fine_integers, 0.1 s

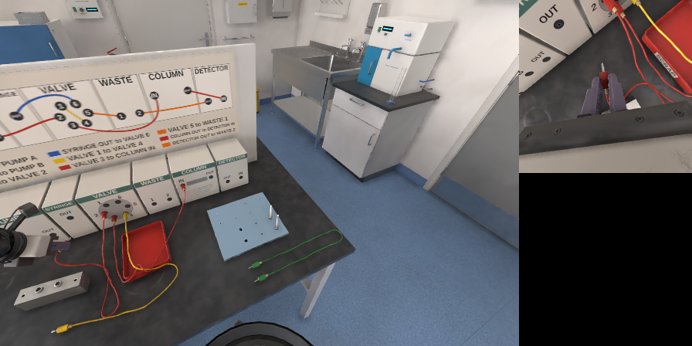R 566 562 117, 50 0 -87, 1 -100 0, 11. Base. Head 0 41. Camera 254 0 660, 75 0 -66, 0 -100 0
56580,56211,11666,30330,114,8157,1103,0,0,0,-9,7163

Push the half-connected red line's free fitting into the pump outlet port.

57272,60606,11610,30679,2634,8243,0,-10,20,4,21,7158
